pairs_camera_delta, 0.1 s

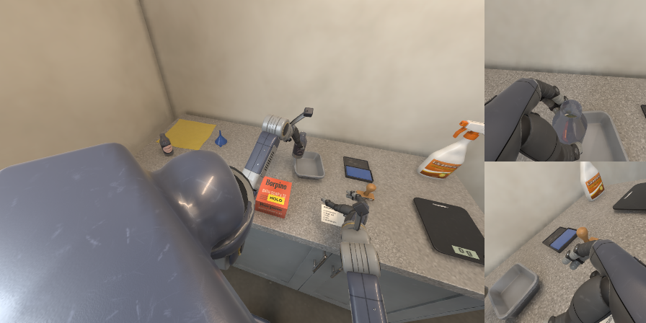R 324 123 607, -22 -30 93, 97 -17 18, 80, tips 15 0 124, 24 94 126, 7 94 125, -10 41 66, -22 39 60. L 240 -79 745, 62 55 56, 3 69 -72, 41, tips 15 -18 124, 24 -73 125, 7 -74 125, -10 -43 56, -22 -42 51. Camera 611, 0 -72 -69

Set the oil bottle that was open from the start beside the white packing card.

R: thumb thumb_x=+0 thumb_y=+0 thumb_z=+0 index index_x=+0 index_y=+0 index_z=+0 middle middle_x=+0 middle_y=+0 middle_z=+0 ring ring_x=+0 ring_y=+0 ring_z=+0 little little_x=+0 little_y=+0 little_z=-1 | L: position x=+15 y=+31 z=-34 rotation rx=-0.5 ry=+2.7 rz=+2.6 grip=-14 thumb thumb_x=+2 thumb_y=-22 thumb_z=-5 index index_x=-1 index_y=+11 index_z=-2 middle middle_x=+0 middle_y=+10 middle_z=-3 ring ring_x=+0 ring_y=+1 ring_z=+0 little little_x=+0 little_y=+0 little_z=+0
